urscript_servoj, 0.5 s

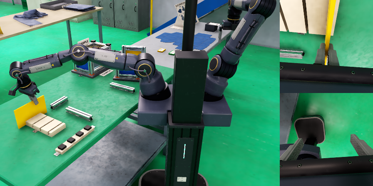R joints -14 -6 -12 105 -22 82 5, 332 -295 351, 0 0 -100, 0 -100 0, 110. L joints 92 60 -40 25 51 93 42, 9 798 103, 23 -14 -96, 50 87 0, 6. Torso joints 595. Base. Camera -1280 176 888, 87 3 -49, 4 -100 0
servoj([-0.2509, -0.1081, -0.2165, 1.8409, -0.3759, 1.4311, 0.0938]) # right
rq_move(0) # right
servoj([1.6034, 1.0428, -0.7039, 0.4320, 0.8922, 1.6277, 0.7280]) # left
rq_move(242) # left
set_torso([0.595])
set_base([0.000, 0.000, 0.0000])

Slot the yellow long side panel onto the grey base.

servoj([-0.2504, -0.1081, -0.2173, 1.8409, -0.3757, 1.4306, 0.0926]) # right
servoj([1.6038, 0.9882, -0.7029, 0.4243, 0.8778, 1.6841, 0.7461]) # left
rq_move(255) # left
set_base([0.000, 0.000, -0.0002])
